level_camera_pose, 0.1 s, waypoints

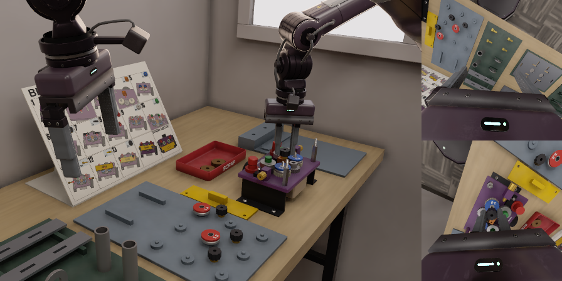R 195 412 968, 0 100 -1, -100 0 3, 24. L -154 237 550, 11 99 9, -22 11 -97, 110. Base. Camera 541, 1 38 93, 100 -3 0
R549603492500600499400500503024 L461559388511599509478511403110 B500500500

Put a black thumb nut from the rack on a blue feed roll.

R549604492500600500400500503020 L461559387
